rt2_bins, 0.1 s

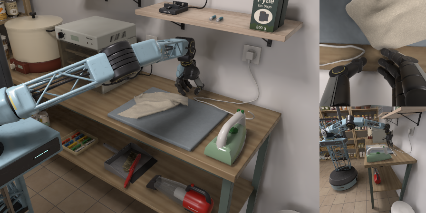R 264 978 906, 1 33 -94, -100 2 0, 30, tips 0 -28 176, 30 30 180, 0 25 178, -30 25 178. Camera 965 -274 1631, -51 70 -50, 81 59 0

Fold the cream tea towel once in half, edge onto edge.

0 127 130 128 128 128 128 205 128 128 128 128 126 127 128 128 128 128 128 128
